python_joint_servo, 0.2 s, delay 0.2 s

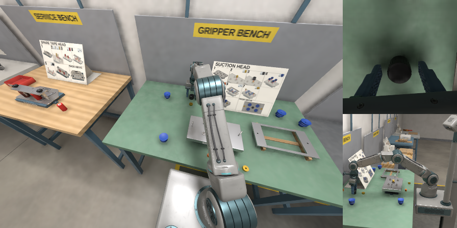R joints -24 53 -17 59 14 70 9, 696 186 23, 0 0 -100, 0 -100 0, 60. Torso joints 401. Base. Head 14 49. Camera -1 170 589, 64 16 -75, 25 -97 0
arm.servo_j([-0.425, 0.920, -0.295, 1.033, 0.247, 1.218, 0.157])
arm.gripper.move(0.060)
torso.move(0.401)
base.move(0.000, 0.000, 0.000)
head.move(0.251, 0.852)

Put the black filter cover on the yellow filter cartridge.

arm.servo_j([-0.425, 0.923, -0.294, 1.037, 0.248, 1.212, 0.156])
arm.gripper.move(0.020)
head.move(0.249, 0.851)
